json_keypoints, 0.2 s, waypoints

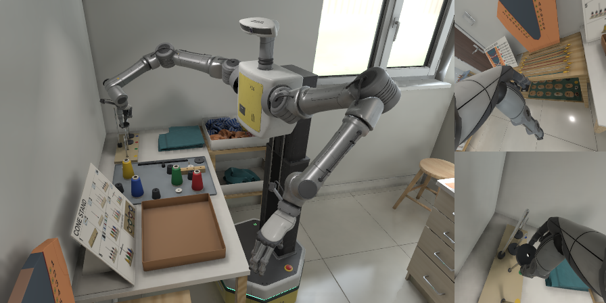R 610 -572 188, 8 -5 -100, -46 -89 1, 33, tips 13 16 134, 17 82 135, 7 48 73, -11 45 65. L 378 618 214, 0 0 -100, -92 -40 0, 104, tips 9 10 133, 25 -112 135, 6 -113 135, -11 -113 131. Base. Camera 784 1188 948, -37 -79 -49, -91 42 2
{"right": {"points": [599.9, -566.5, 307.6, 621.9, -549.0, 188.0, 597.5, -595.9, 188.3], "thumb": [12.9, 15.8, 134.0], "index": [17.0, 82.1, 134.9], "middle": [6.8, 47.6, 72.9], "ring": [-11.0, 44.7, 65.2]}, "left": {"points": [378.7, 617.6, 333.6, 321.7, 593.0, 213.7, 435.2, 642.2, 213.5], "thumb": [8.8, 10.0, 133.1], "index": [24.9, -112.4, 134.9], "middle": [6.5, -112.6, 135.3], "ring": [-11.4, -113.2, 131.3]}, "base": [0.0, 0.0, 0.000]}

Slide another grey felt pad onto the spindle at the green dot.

{"right": {"points": [599.3, -565.2, 299.3, 618.9, -554.9, 179.8, 601.6, -588.5, 180.1], "thumb": [12.5, 20.7, 133.9], "index": [17.2, 78.8, 134.5], "middle": [6.9, 47.6, 72.2], "ring": [-11.0, 44.6, 65.3]}, "left": {"points": [378.0, 617.7, 333.4, 320.9, 593.9, 213.4, 434.7, 642.3, 213.5]}, "base": [0.0, 0.1, 0.000]}
